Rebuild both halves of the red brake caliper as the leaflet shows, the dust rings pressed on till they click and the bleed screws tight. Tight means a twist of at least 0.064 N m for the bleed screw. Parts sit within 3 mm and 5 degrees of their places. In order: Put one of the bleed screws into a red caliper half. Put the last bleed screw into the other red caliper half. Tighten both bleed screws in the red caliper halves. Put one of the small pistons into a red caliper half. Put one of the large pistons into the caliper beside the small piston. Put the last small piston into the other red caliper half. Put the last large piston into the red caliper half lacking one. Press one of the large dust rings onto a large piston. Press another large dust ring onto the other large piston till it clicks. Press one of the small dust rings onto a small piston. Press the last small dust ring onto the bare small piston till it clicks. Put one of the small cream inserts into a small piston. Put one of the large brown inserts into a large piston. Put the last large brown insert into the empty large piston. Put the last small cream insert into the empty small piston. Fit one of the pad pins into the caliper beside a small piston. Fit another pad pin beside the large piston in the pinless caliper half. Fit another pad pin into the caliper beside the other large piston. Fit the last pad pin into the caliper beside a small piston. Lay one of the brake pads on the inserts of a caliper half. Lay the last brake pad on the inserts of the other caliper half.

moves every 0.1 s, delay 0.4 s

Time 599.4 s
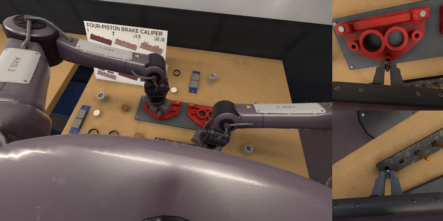C565 R541662281500600500415500553011e610568278 L492656321500600500590500457011e425557321

R506496518500451500500e500488502
R506497518500451500500e500489502
R506497517500451500500e500489502
R506497517500450500500e499487503
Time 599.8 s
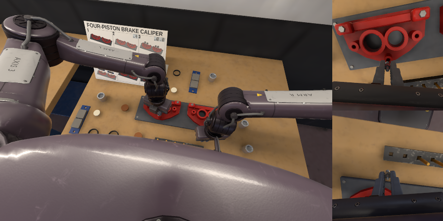C565 R544654288500600500401500487011e611559280 L492656321500600500590500457011e425557321

R506497518501450500500e498487503
R507497517501450500500e498488503 Le501501500
R506498517500451500500e497489504
R506500517500452500500e496491505
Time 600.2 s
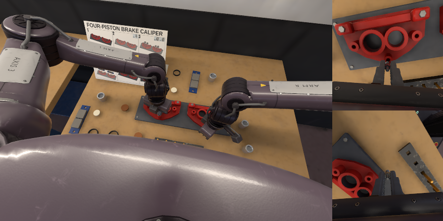C565 R546653296500600500436500423011e611553281 L492655321500600500590500457011e425557321

R505504514500458500500e494494506
R504507511500466500500
R502506508500476500500
R501504504500486500500
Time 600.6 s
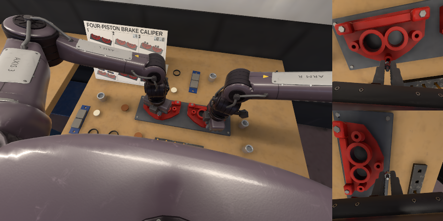C565 R549652305500600500506500400011e610548282 L492655321500600500590500457011e425557321

R501502501501494500500
R501500499500498500500
R500499498
hold
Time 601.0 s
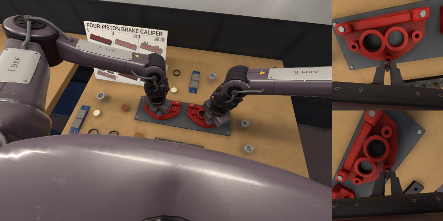C565 R551655309500600500549500413011e608546284 L492656320500600500590500457011e425557321

hold
R500502499 L501501501
R500505499 L502502503
R499506499 L502502501
R499505499 L501502500
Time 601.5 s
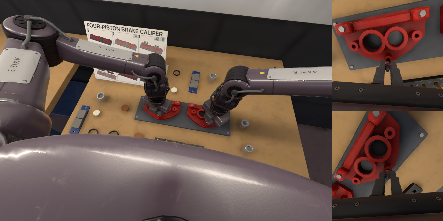C565 R551656310500600500552500415011e608546284 L492656320500600500590500457011e425557321

R499504499501500500500 L499504499
R500504499 L499505499
R500504499 L499505499
R500503499 L499504499
